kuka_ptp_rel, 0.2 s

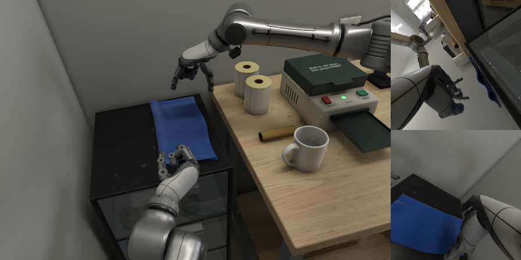R joints 19 69 -16 100 75 -52 -9, 646 -496 114, 13 1 -99, 88 46 12, 66, tips 10 -5 134, 16 108 135, 7 47 80, -11 43 71. L joints 33 5 -66 83 32 7 -83, 573 -275 66, 81 -59 2, 58 80 -17, 16, tips 15 -28 135, 17 -74 135, 7 -47 80, -11 -43 71. Torso joints 821. Camera 233 97 562, 44 -62 -65, -85 -53 -7

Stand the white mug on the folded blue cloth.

R: PTP_REL {A1 -8.99, A2 3.93, A3 5.99, A4 6.84, A5 2.71, A6 2.03, A7 6.18}
R: GRIP(73.6)
R: SET_thumb({thumb_x -0.6, thumb_y -1.9, thumb_z 0.0})
R: SET_index({index_x -0.1, index_y 1.1, index_z 0.0})
L: PTP_REL {A1 -1.40, A2 0.50, A3 0.32, A4 1.87, A5 -0.89, A6 -1.00, A7 -0.19}
L: GRIP(16.2)
